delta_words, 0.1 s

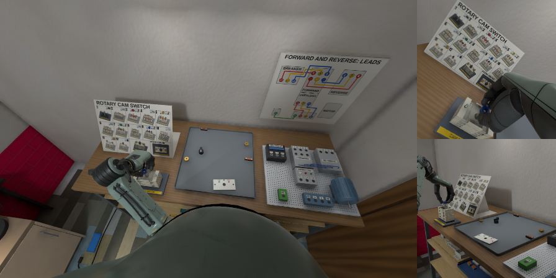R -302 706 365, 0 100 0, 18 0 98, 19, tips 20 37 148, 28 74 149, 5 76 150, -16 71 146. Base. Camera 833, 0 79 61, 100 0 0

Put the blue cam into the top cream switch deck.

R right 2 down 1 near 2 ccw 3 close 15t500507499i500497499m500496499r500500500
